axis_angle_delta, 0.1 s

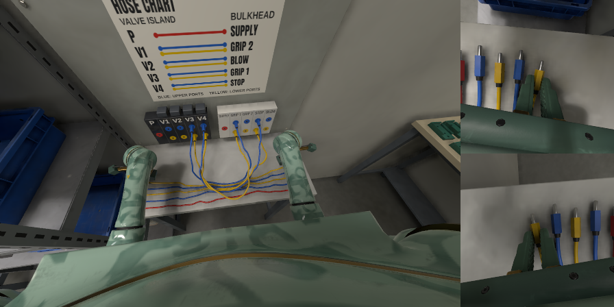R 395 -313 21, 6 -37 -93, -99 -17 0, 11. L 389 321 20, 5 37 -93, 99 -14 0, 11. Base. Camera 100 -8 635, 53 -6 -84, -12 -99 0

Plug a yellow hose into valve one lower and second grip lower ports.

right position: 0.4 0.6 3.4; rotation: 0.00 0.00 1.00 4.5; gripper: 0.0
left position: 0.4 -0.4 3.0; rotation: 0.03 0.22 -0.98 4.6; gripper: 0.0
base: 0.0 0.0 0.0
